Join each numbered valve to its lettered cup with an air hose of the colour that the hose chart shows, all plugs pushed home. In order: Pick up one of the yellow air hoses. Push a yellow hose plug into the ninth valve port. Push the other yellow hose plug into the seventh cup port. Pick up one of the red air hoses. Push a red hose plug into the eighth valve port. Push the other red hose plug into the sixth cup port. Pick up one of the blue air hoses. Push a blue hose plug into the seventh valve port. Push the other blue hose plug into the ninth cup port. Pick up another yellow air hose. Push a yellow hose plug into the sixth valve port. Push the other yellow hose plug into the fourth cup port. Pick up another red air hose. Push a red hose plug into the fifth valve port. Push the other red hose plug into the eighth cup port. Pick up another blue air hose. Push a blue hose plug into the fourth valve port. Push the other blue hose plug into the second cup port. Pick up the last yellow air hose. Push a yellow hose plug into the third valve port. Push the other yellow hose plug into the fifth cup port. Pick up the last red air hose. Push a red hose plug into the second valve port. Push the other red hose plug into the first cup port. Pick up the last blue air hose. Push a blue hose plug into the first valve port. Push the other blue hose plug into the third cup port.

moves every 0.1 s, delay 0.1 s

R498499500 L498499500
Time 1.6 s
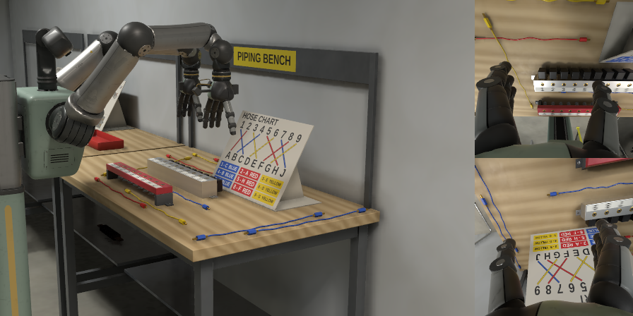C512 R488582772500600501453499588126t500425645i523574647m500574647r477574647e427513726 L456592893500600500548500412126t500576645i523426647m500426647r477426647e379522880

Ri500503499r500503499
Ri500511495r500511495
Ri500520489r500520489
Ri500519489r500519489
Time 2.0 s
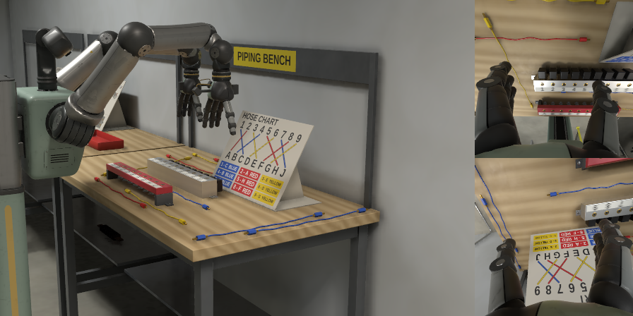C512 R488582772500600501453499588126t500425645i523580644m500574647r477580644e427513726 L456592893500600500548500412126t500576645i523426647m500426647r477426647e379522880

Ri500516489r500516489
Ri500511491r500511491
Ri500507494r500507494
hold
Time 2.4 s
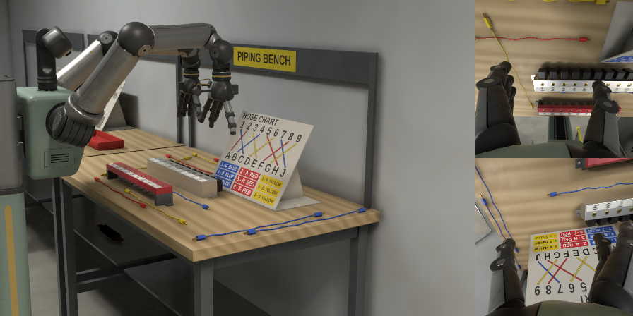C512 R488582772500600501453499588126t500424645i523600631m500574647r477600631e427513726 L456592893500600500548500412126t500576645i523426647m500426647r477426647e379522880

hold
Li500498499r500498499
Li500490495r500490495
Li500486493r500486493
Li500481489r500481489
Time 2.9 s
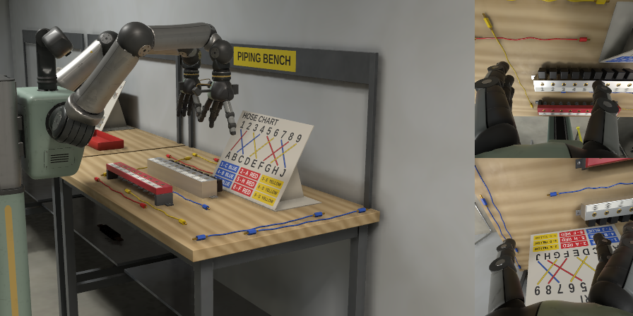C512 R488582772500600501453499588126t500424645i523602629m500574647r477602629e427513726 L456592893500600500548500412126t500576645i523418643m500426647r477418643e379522880

Li500485491r500485491
Li500488492r500488492
Li500491493r500491493
hold
